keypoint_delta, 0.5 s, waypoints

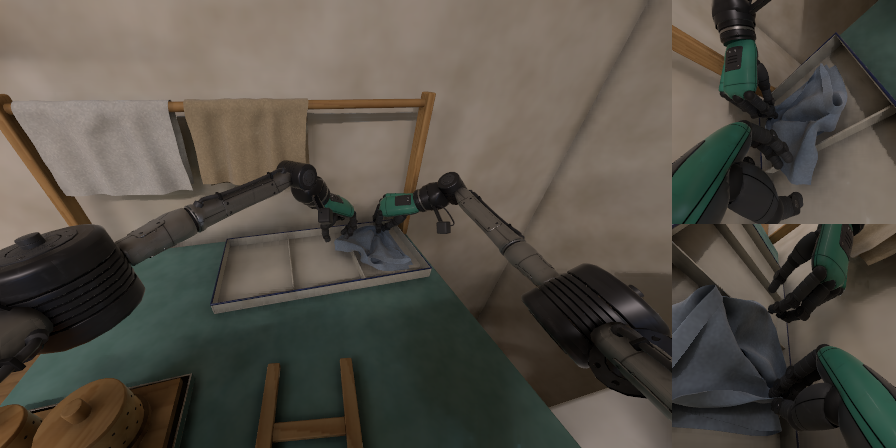R 138 390 583, -18 90 39, -97 -22 8, 0, tips 16 43 124, 25 53 126, 6 44 123, -10 43 57, -22 41 51. L 6 366 509, -10 98 20, -89 0 -45, 35, tips 15 -22 124, 24 -71 125, 6 -72 125, -10 -41 66, -21 -39 60. Base. Head -6 26. Camera 424, 1 55 84, 100 -1 0

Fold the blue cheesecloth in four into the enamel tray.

R500500500t499508497i497492497m500500500r500500500l500500500 L503515504496500499504500504t500500500m500500500r500500499l501500499 B500500500
